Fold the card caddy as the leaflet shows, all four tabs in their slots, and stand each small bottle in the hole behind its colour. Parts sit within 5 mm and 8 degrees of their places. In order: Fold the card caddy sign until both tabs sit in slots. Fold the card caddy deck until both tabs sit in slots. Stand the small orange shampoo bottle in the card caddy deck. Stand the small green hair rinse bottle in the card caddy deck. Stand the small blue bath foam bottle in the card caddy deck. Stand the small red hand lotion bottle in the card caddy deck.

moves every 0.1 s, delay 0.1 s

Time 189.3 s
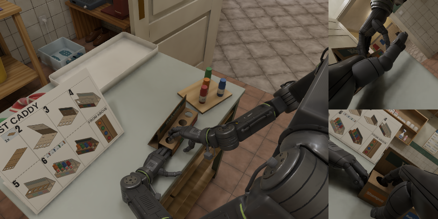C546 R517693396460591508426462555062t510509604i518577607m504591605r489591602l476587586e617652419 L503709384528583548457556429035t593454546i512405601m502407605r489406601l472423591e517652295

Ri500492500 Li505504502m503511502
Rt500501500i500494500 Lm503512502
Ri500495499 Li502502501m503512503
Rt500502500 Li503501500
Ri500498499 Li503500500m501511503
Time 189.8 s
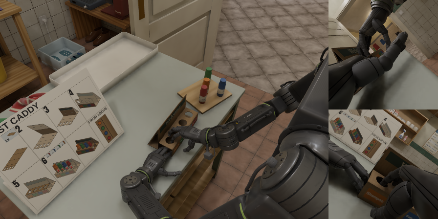C546 R517693396460591508426462555055t511510604i518564606m504590605r489591602l476587586e617652419 L503708384528583548457556429033t593454546i518408603m504408605r489406601l472423591e517652295

Ri499496499 Li503499499m500511503
Rt500501499i499495499 Li502496498m499510503
Ri499494499 Li500494497m498510503
Ri499493498 Li498493497m498511502
R501500499t501501499i500492498 Li497493497
R502500499t501501500i500492499 Li499501500m499511501
R503499498i501493499 Li500505502m500511501
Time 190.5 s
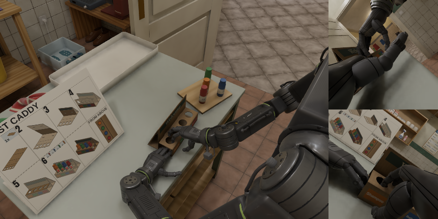C546 R517693396460591509426462555051t511512603i517561605m504590605r489591602l476587586e617652419 L503709384528583548457556429037t593454546i517402600m503407605r489406601l472423591e517652295

R504499498 Lm501511501
R504499498i501493499 Li500503502
Rt500499500i500493499 Li500505502m501512502
R503499498i499493499 Li500507503m500512503
hold
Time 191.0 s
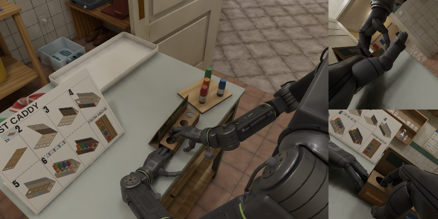C546 R518693396460591508426462555051t511512603i519562606m504590605r489591602l476587586e617652419 L503709384529583548456556429033t593454546i518408603m504407604r489406601l472423591e517652295

Ri498492498 Li500507502
Ri498492498 Li499507502m498511503
Li499506502m497511503
Li499507502
Ri500494499l500499500 Li499507502m497510502
Rt500495501i500502501r500493501l500498501 Lm497510501
Rt500487502i501512502m501499500r500468497l501483506
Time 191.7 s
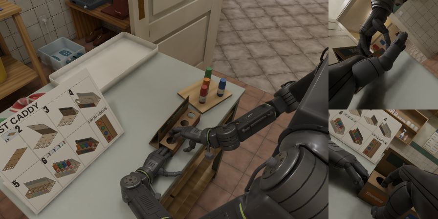C546 R518693396460591508426462555052t511512603i517562606m503590605r490590602l476586586e617652419 L503708384529583548456556430032t593454546i518410603m503408606r489406601l472423591e517652295

Rt501481500i502523499r501447476l504458499 Lm498509500
Rt501483499i503522498m502500501r501450459l506449476 Lm499508500
Ri503514497m501500500r501468458l504468461 Li501507503m500507500
Rr500495479l501490468 Li502507503m502506502
Rr500500493 Li502507503m502506503
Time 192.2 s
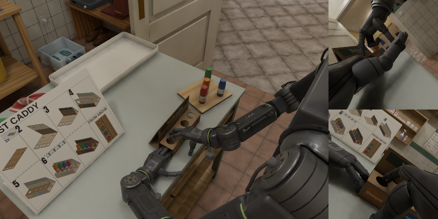C546 R518693396460591508426462555081t512490603i520588605m505590605r491534560l482532559e618652419 L503708384529583548456556429033t593454546i518409603m503408604r489406601l472423591e517652295

Ri500501500r501500498 Lm501506504
Rr501500498l501500498 Li501506502
Li500504501m499507502
Rr500500499 Li498503501m498508501
L501502499i497504501m497508500
L500499499i497507502m496507500
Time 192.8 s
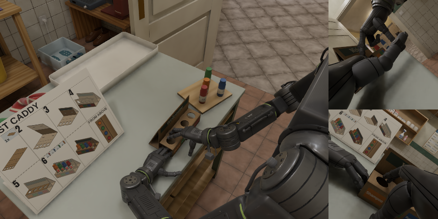C546 R518693396460591508426462555081t512489603i520589604m505589605r492534556l482532551e618652419 L503708384529583548457556429033t593454546i519409603m504407606r489406601l472423591e517652295

L499496499m496507500
L496494499i499507502m498507500
L494494497i501507502m500504501
L492494493i502507502m503499501
L491495489i503507502m505495501
